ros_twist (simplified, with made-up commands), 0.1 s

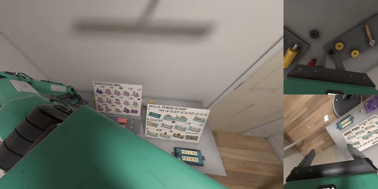R 406 -409 495, 0 0 -100, 0 100 0, 110. L 268 799 40, 0 0 -100, 61 80 0, 26. Base. Head 29 52. Camera 119 37 824, 54 30 -78, 48 -88 0

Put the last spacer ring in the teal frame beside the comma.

right_twist: {linear: {x: 0.000, y: 0.000, z: 0.000}, angular: {x: 0.00, y: 0.00, z: 0.00}}
right_gripper: {position: 0.110}
left_twist: {linear: {x: 0.011, y: 0.012, z: -0.022}, angular: {x: 0.00, y: 0.00, z: 0.00}}
left_gripper: {position: 0.026}
cmd_vel: {linear: {x: 0.000, y: 0.000}, angular: {z: 0.00}}
head: {pan: 0.00, tilt: 0.00}
